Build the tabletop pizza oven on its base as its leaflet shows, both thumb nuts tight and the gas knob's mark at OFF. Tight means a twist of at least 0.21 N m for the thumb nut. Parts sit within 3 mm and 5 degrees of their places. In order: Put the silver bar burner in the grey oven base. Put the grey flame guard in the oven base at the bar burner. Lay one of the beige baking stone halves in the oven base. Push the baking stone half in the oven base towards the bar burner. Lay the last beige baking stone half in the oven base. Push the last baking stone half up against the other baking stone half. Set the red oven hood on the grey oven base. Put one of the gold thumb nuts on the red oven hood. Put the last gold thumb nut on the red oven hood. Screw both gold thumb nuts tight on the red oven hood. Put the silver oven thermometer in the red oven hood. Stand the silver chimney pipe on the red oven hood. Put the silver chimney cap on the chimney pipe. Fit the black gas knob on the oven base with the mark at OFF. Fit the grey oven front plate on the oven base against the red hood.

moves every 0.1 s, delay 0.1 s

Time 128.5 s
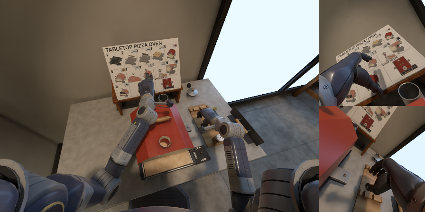C553 R560656338496598520483480596034t515522624i521571625m504571625r487572622l473574609e566631229 L488622375503569572513571431096t516511623i524396625m506394625r490459567l479461560e449633257 E500553

L485504491498508503500t499486501i500513501m500512500
L479507488497511505500t500489500i500511500m500512500
L475509487496513506500i500511500m500512500
L474510489496514506500i500511500m500512500
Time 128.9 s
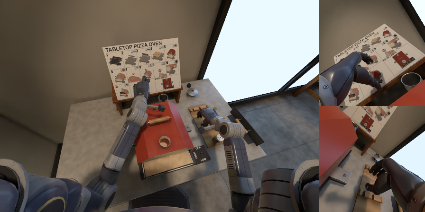C553 R560656338496598520483479596034t515522624i521571625m504571625r487572622l473574609e566631229 L478626370510574567494567426068t515495625i524414626m506412625r490460566l479461560e446634249 E500553

L476511492497514506500t500498498i500511500m500512500
L477513494497513507500t500490500i500505500m500511500
L477517495496514507500t500488500i500505500m500505500
L478520495496515507500t500489500m500503500
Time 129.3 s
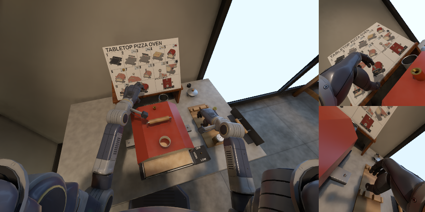C553 R560656338496598520483480596034t515522624i521571625m504571625r487572622l473574609e566631229 L469633368514578561475562426050t515488625i524422626m506423625r490460566l479461560e445634245 E500553

L481521494496516507500t500496499i500506499m500503499r500500499
L482522492496516507500t500501500i500501500m500501500r501500500
L482522490496516507500t500498500i500502500m500501500r501500500
L483522488496516507500t500489499i500505499m500504499r500500498l500500498
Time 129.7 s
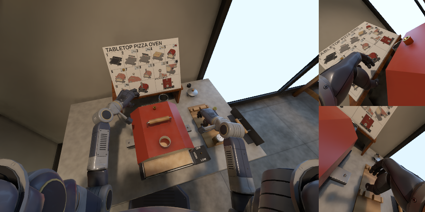C553 R560656338496598520483480596034t515522624i521571625m504571625r487572622l473574609e566631229 L460644363519584551449553432043t515483624i524426626m506425625r491460566l479461559e444634247 E500553

L485523488496515507500t500499500i500499500m501500500r499500500l501500500
L488525489496515507500t500501500l500500501
L491527493495516507500m500497501r500500501l500500501
L495528497495515507500i500499500
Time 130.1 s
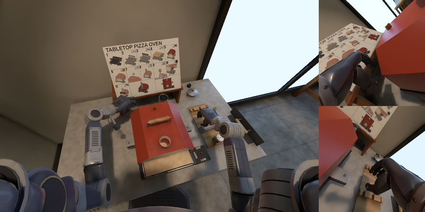C553 R560656338496598520483479596034t515522624i521571625m504571625r487572622l473574609e566631229 L456654360521588542431544442042t515481624i524425626m507425625r490460566l479461560e442633252 E500553

L501528502496515507500
L507528504496515507500
L512526504495515507500
L515524503496515507500
